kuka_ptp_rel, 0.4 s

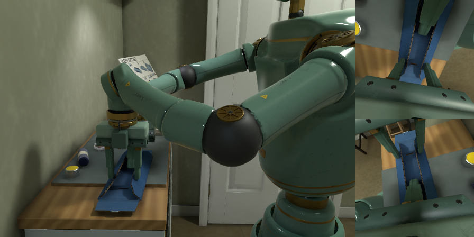R joints 83 10 -85 75 -106 59 -46, 537 115 28, 3 64 -77, 100 -4 1, 0. L joints 76 36 -64 93 114 -126 3, 540 200 46, 1 0 -100, -100 3 -1, 51. Torso joints 254. Base. Camera 424 818 349, -1 -96 -26, -100 1 1

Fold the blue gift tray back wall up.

R: PTP_REL {A1 0.02, A2 0.08, A3 -0.01, A4 0.20, A5 -0.08, A6 -0.03, A7 0.16}
L: PTP_REL {A1 0.74, A2 0.27, A3 -0.20, A4 0.61, A5 0.70, A6 -0.34, A7 0.58}
L: GRIP(79.5)
